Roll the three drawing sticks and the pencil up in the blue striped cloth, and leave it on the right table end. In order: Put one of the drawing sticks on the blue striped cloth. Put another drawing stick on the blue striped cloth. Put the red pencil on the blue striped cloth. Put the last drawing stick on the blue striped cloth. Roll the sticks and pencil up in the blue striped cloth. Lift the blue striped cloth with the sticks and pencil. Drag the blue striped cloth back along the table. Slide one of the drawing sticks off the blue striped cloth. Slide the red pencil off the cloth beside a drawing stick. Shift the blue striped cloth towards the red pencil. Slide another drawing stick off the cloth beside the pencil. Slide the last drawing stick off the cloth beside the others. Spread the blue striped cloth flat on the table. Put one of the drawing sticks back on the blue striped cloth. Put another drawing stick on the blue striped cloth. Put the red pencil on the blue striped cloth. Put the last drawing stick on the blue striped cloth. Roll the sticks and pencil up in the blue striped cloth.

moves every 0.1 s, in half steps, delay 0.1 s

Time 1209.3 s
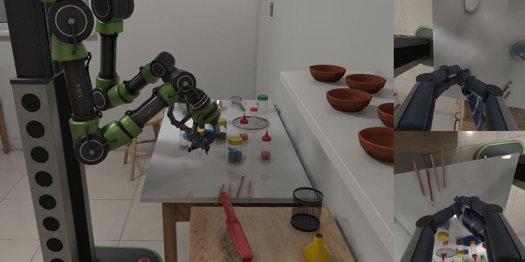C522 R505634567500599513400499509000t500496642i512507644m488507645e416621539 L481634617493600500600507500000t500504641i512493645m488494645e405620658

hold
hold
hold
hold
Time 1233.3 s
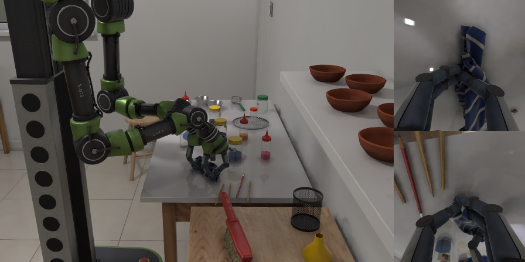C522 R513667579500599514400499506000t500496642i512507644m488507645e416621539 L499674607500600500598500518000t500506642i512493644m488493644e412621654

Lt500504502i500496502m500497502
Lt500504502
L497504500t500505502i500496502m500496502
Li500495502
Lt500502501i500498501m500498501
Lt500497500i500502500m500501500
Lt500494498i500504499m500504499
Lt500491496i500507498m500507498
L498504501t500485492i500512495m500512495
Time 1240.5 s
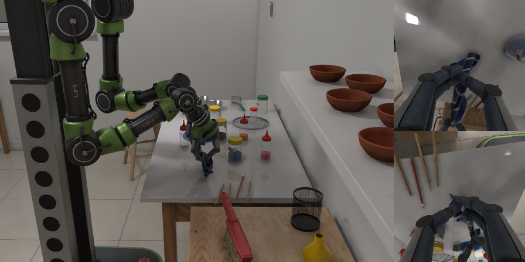C522 R505650574500599517400499506000t500496642i512507644m488507645e410621537 L499651610500600493599501514000t500502641i512497643m488495644e410621654

R496460495 L504458499497502500500
R498452494 L504452499497504500500
R496448495500502500500 L506446501
R496448495 L507444502497504500500
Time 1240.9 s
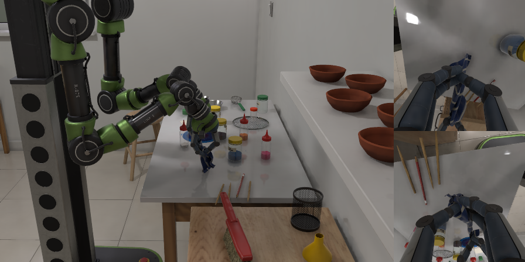C522 R504643574500599517400499507000t500496642i512507644m488507645e412621538 L500644610501600492599500513000t500502641i512497643m488495644e412621653

R495450497 L507444502
R496448498500502500500 L507444502497504500500
R497448497 L507444499
R497450497501504502500 L504448499500504500500
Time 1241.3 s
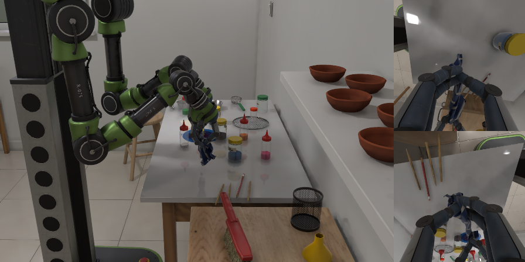C522 R504634573500599517400499508000t500496642i512507644m488507645e415621539 L501634610501600490599500511000t500502641i512497643m488495644e417621650

R497454497 L504452499500504500500
R497458497 L503458500
R497468497 L501468502497502500500
R497478497 L500478500
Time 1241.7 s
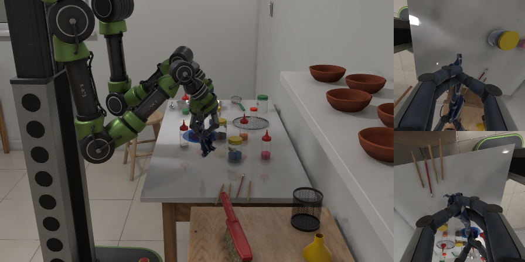C522 R504626572500598517400498509000t500496642i512507644m488507645e420621540 L502626610500600490600500509000t500502641i512497643m488495644e422621647

R497488497
hold
L497498500
hold
hold
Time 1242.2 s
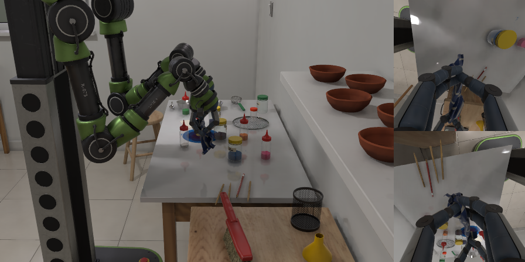C522 R504624572500598517400498509000t500496642i512507644m488507645e421621541 L502624610500599489600500508000t500502641i512497643m488495644e424621646

hold
R494508499 L496508501
R489520499497500500500 L491520502
R480538498 L483536501503500500500
R475552497496500498500 L476550499
R467562498494500499500 L466562497504502499500
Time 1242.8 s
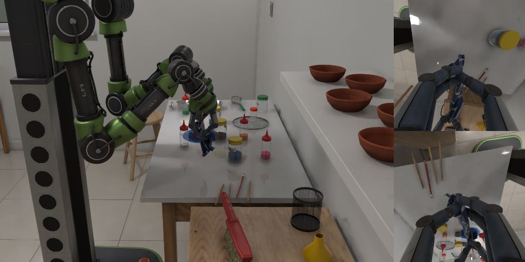C522 R502627572500599516400498509000t500496642i512507644m488507645e418621540 L502627610500599489600501508000t500502641i512497643m488495644e421621647

R462566498494500499500 L462568498504502499500
R452566498494500499500 L455566498504504499500
R446562497494498499500 L450562502
R442560498494496499500 L444560502503504500500
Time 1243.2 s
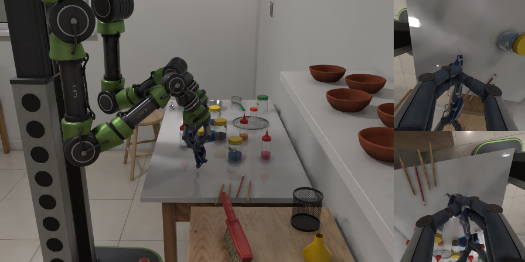C522 R496639571500599513400498509000t500496642i512507644m488507645e408621536 L495639610500600492600500507000t500502641i512497643m488495644e411621653

R439558498496496498500 L442558501503504500500
R438558497496496498500 L440558500504504499500
R438558497494496499500 L438556499
R438558497494496499500 L435554499504502499500
